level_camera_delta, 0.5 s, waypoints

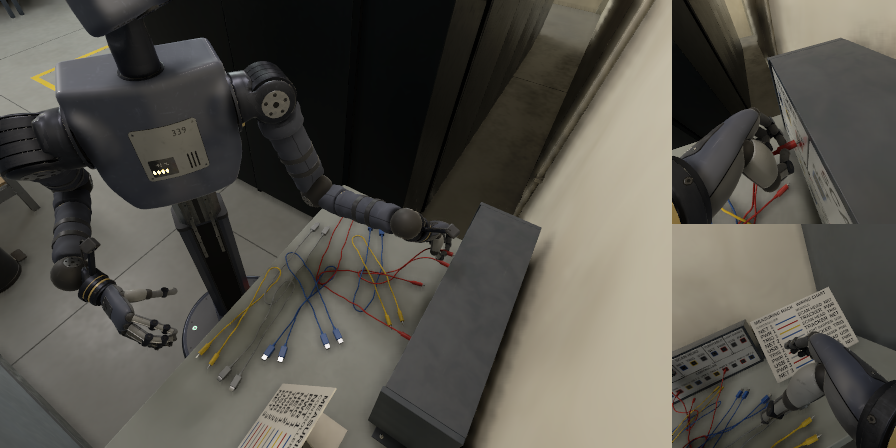R -332 736 355, 87 46 19, 30 -20 -93, 96, tips 15 -12 123, 21 106 124, 4 106 125, -13 107 122, -28 104 102. L 324 816 573, 39 89 -24, -53 0 -85, 0, tips 18 -36 106, 18 -56 109, 6 -46 62, -10 -44 56, -22 -42 51. Base. Camera 979, 2 77 64, 100 -3 0

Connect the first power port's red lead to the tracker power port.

R501501499500500500500t500500500i500500500m500500500r500500500l500500500 L510495487499501499500t504477483i506523482m500500500r500500500l500500500
